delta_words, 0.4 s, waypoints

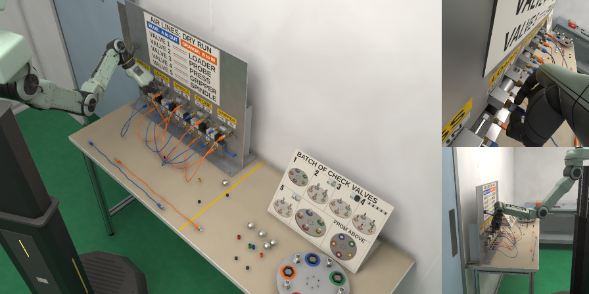R -342 1275 1693, 9 97 21, 77 7 -63, 5, tips 20 39 128, 24 72 131, 8 54 75, -13 52 67. Base. Camera 1464, 0 70 71, 100 0 0

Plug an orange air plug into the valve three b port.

R left 5 up 6 near 6 tipaway 0 open 1t500498500i499502500m500498510r500497508 B500500500
